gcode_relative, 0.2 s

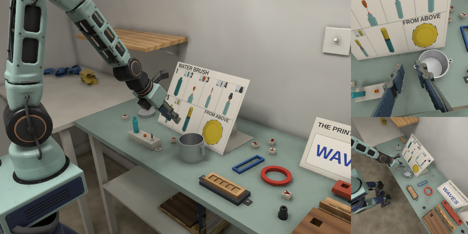R 503 -42 159, 60 -1 -80, 0 -100 1, 31. Base. Camera -188 -777 638, 63 65 -43, 70 -72 -7

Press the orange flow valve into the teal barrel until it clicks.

G91 G1 X1.6 Y14.0 Z-1.3 A0.0 B0.0 C-0.8 S30.8
